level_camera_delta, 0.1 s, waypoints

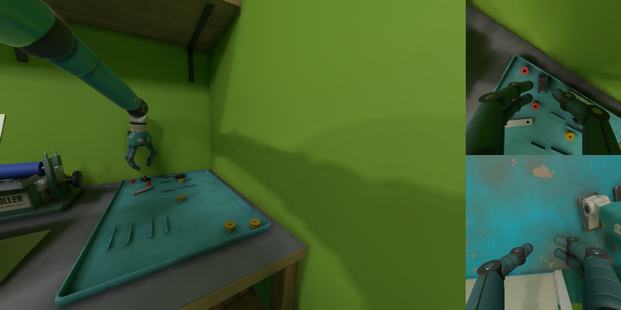R 99 700 -466, 0 100 0, -41 0 91, 33, tips 0 -26 146, 12 24 147, -12 24 147. L -381 166 639, -11 98 16, 57 -8 82, 29, tips 0 23 144, 12 -24 146, -12 -24 146. Base. Head 46 11. Camera 1047, 0 19 98, 100 0 0

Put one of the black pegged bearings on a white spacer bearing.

R500500500500500500501t500500500i500500500m500500500 L499507503501500500495t500496500i500504500m500504500 B501500500 E500495
